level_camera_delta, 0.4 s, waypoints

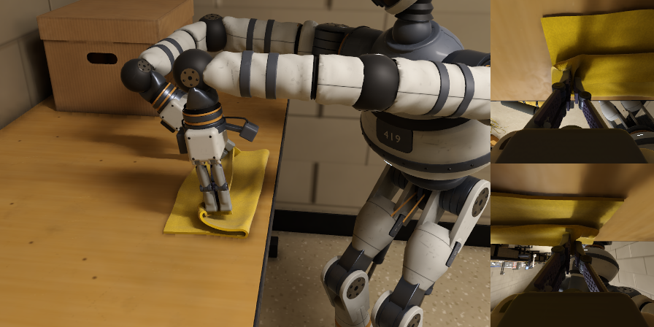R -45 447 943, 76 64 -10, 13 0 99, 6. L -45 445 718, 14 99 -2, 13 0 99, 4. Camera 494, 0 46 89, 100 0 0

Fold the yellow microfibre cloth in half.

R500500500500500500539 L500501499500500499498
